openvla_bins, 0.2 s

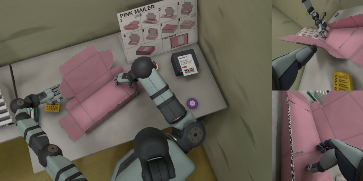R -64 -31 1410, 4 34 94, -97 -22 12, 62, tips 12 4 105, 18 79 105, 4 78 106, -10 76 102. L -399 41 1316, 21 16 96, -75 66 6, 37, tips 45 -74 62, 20 -121 81, 4 -126 89, -15 -119 85. Base. Camera 2143, 0 -33 -95

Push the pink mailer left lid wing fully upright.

146 116 133 128 134 143 216 128 127 128 127 128 128 128 128 128 128 128 128 128 128 128 128 128 128 118 128 128 128 128 128 128 128 128 128 128 128 128 128 128 128
